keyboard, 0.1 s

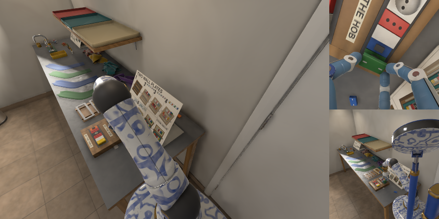R -245 670 539, 3 100 -2, 77 -1 64, 33, tips 0 -51 147, 9 7 147, -9 7 147. Base. Head -39 45. Camera 743, 0 70 71, 100 0 0

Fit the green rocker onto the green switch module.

> f2 x3
